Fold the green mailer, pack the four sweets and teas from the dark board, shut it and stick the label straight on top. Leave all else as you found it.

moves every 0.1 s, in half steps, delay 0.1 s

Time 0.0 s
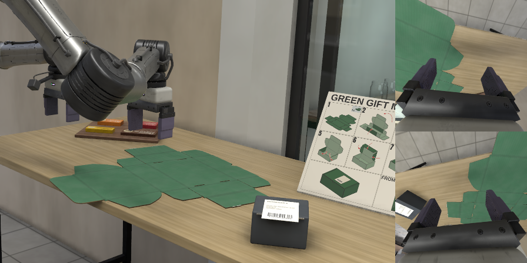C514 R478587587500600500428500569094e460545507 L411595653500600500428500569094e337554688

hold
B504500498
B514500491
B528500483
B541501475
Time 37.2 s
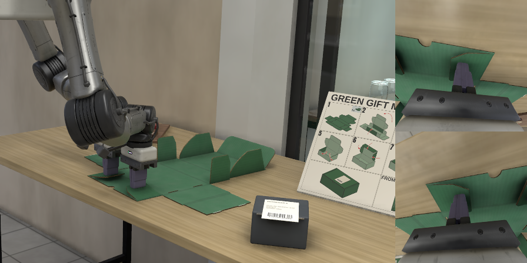C514 R469631619500600500435500576000e453568540 L447632644500600500435500576000e394570703

hold
hold
R509492491500484500500 L489488510500516500500
R516472479500470500500 L478464523500530500500
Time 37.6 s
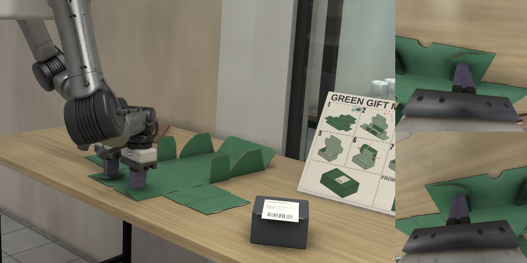C514 R469632619500600500435500576000e453568540 L447632644500600500435500576000e394570703

R523456473500464500500 L474448532500536500500
R523452473499464502500 L474444532500536500500
R521454472499464502500 L477446531500536500500e504472554
R520456476501464503500 L482450529500536500540e510470551
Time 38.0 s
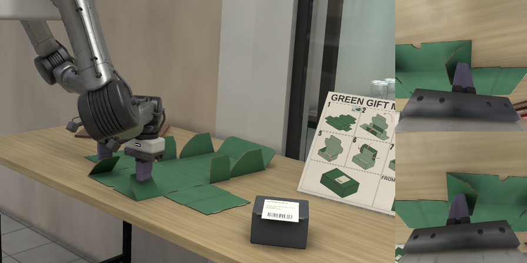C514 R473624614499600500418499558000e461563534 L442623649500600500456500590000e392566713

R514458480501464503500 L498460528499536502540
R503464484499464502500 L515470525499536502540
R490472489499464502500 L535482525502536501540
R477482494499464502500 L549492522502536501540
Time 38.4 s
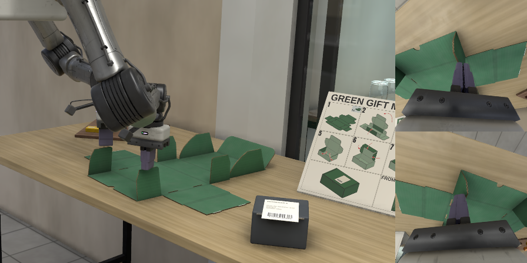C514 R475615609498600500405498530000e469556529 L443613656500600500486500599006e396560723

R464488501499464502500 L560496518500536500540
R455494506501466503500 L564498518500534500540
R447498511501466503500 L566500519500536500540
R445502510499464502500 L566502519500536500540e548468500
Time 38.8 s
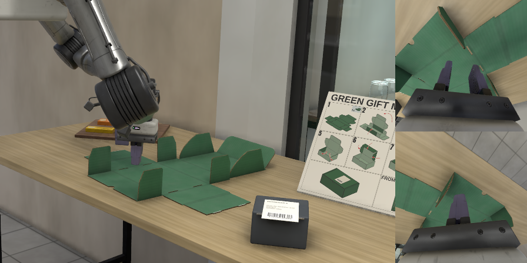C514 R467612609496600499400496503000e471555529 L456613660500600500513500599042e405554724

R449506510499464502500 L564502518500536500534
R456510509501464503500 L562504519500536500500
R464520506501464503500 L552512515500536500500
R473530505499464502500 L543522513500534500500
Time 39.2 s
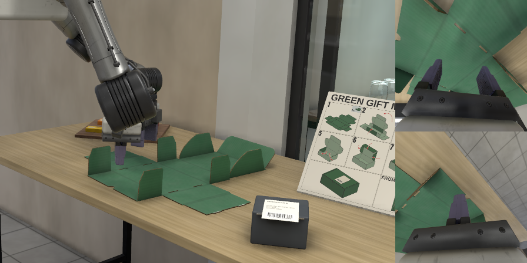C514 R456614611495600498403495476000e470557532 L470614664499600500540500592078e416548723

R483540503499464502500 L529536509498534499500
R491548500501466503500 L517550506499536497500
R496554500501466503500 L508560502501536498500
R498554499499466502500 L503562499500534500500
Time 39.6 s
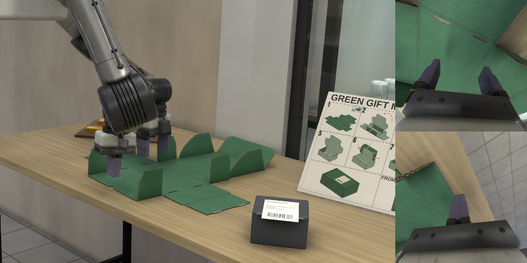C514 R453624612495600497413494451000e470559535 L476623666500600500563500578080e420547719

R500542500500472500500 L498550499500526500500
R502528501502482501500 L499534502500518500500
R500514500502490501500 L500518500500510500500
hold
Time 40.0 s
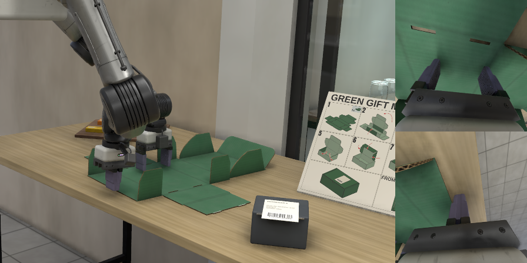C514 R453632612495600496424493436000e471560538 L476633666500600500576500565080e421549714

hold
hold
R504514500 L504508502
R508524502 L505516502
R510518507 L504514500
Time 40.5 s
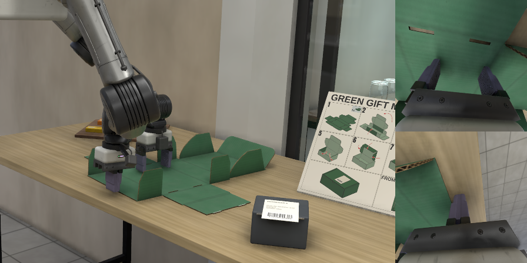C514 R453633612495600496424493435000e471560538 L476634666500600500576500565080e421550713

R512506512 L502512501
R516502514
R518502515
R515498511
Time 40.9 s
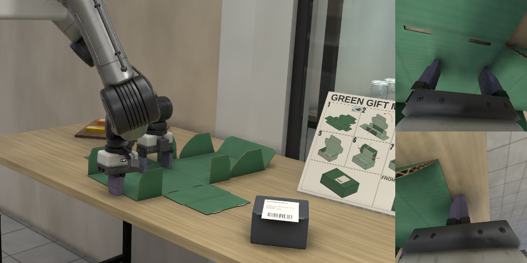C514 R455635613494600495424493435000e471561540 L476634666500600500576500565080e421550712

R508492506
R508482506
R507470508
R509462509
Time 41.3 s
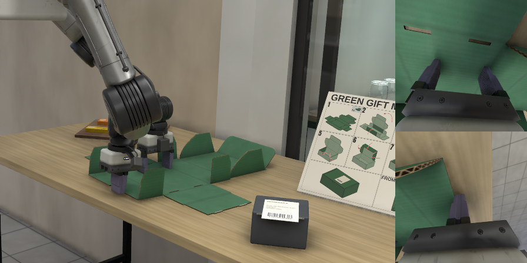C514 R456634614494600495424493435000e472560540 L477634666500600500576500565080e421550713

R514456513
R520454520503502497500 L498512499500502500500
R524456520505502494500
R528460521506500492500
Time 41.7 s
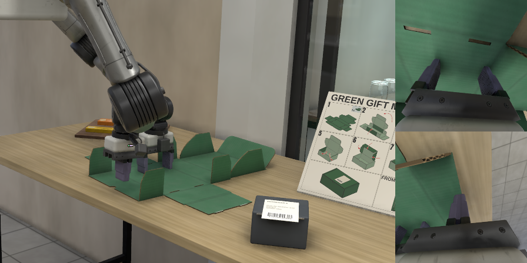C514 R459625617495600496424494435000e475559541 L477634666500600500576500565080e421550712

R535466529505500494500
R541478534503500497500
R538486533501500498540
R514482513500500500540
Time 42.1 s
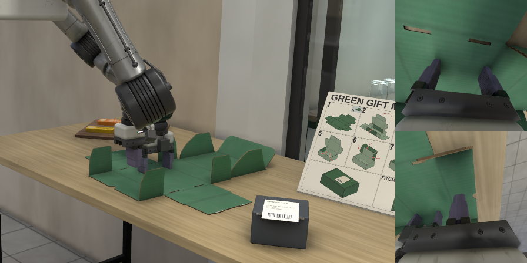C514 R467618623500600500424500436000e479557543 L477634666500600500576500565080e421550712

R487478490500500500540
R469490471500500500540
R464508468500500500540
R472530474500500500540
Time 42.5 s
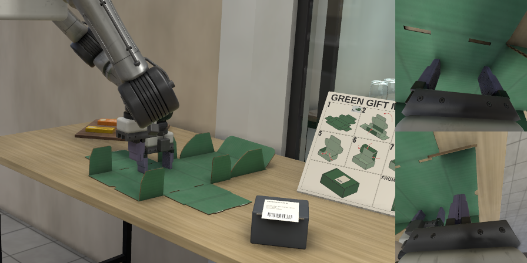C514 R466614623500600500424500435004e480557543 L477634666500600500576500565080e421550712

R486546487500500500537
R504544502
R518532515
R532508526
